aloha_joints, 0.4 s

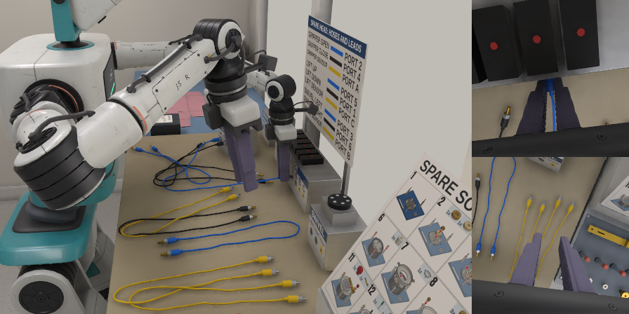R joints 119 75 -90 114 103 -101 27, 404 -349 1103, 20 5 -98, 25 -97 0, 27. L joints 92 7 -104 58 95 -77 50, 587 52 887, 8 1 -100, 0 -100 -1, 12. Torso joints 368. Base. Camera 270 -1067 1497, 14 89 -43, 99 -15 1
[1.603, 0.129, -1.817, 1.009, 1.663, -1.337, 0.877, 0.09, 2.071, 1.306, -1.579, 1.991, 1.799, -1.767, 0.469, 0.21, 0.368, 0.000, 0.000, 0.000]

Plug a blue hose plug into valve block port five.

[1.593, 0.111, -1.812, 0.954, 1.647, -1.316, 0.844, 0.00, 2.069, 1.303, -1.581, 1.986, 1.798, -1.765, 0.466, 0.21, 0.368, 0.000, 0.000, 0.000]
